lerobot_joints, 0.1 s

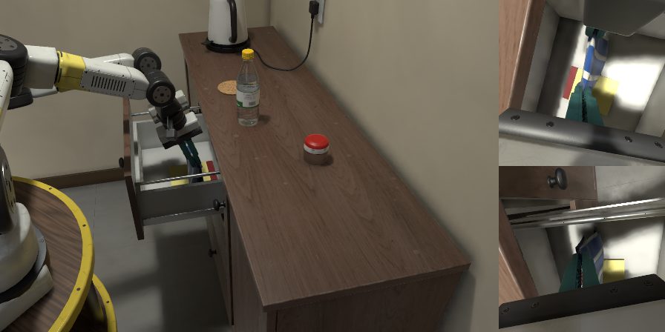R joints -55 93 -72 89 -94 -49 96, 701 -32 145, 26 -15 -95, -73 61 -30, 5. L joints 32 103 91 67 -100 74 -97, 767 54 150, 14 -31 -94, -73 61 -31, 3. Camera -87 -698 884, 68 42 -60, 52 -85 0
{"right_j1.pos": -54.6, "right_j2.pos": 93.3, "right_j3.pos": -71.6, "right_j4.pos": 88.8, "right_j5.pos": -93.7, "right_j6.pos": -48.7, "right_j7.pos": 96.5, "right_grip.pos": 5, "left_j1.pos": 32.1, "left_j2.pos": 103.2, "left_j3.pos": 91.1, "left_j4.pos": 67.4, "left_j5.pos": -100.0, "left_j6.pos": 73.9, "left_j7.pos": -97.1, "left_grip.pos": 3}

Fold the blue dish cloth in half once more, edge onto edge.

{"right_j1.pos": -55.1, "right_j2.pos": 93.5, "right_j3.pos": -71.0, "right_j4.pos": 89.8, "right_j5.pos": -93.0, "right_j6.pos": -48.1, "right_j7.pos": 96.1, "right_grip.pos": 0, "left_j1.pos": 32.8, "left_j2.pos": 103.5, "left_j3.pos": 90.5, "left_j4.pos": 68.8, "left_j5.pos": -100.2, "left_j6.pos": 73.6, "left_j7.pos": -96.6, "left_grip.pos": 0}
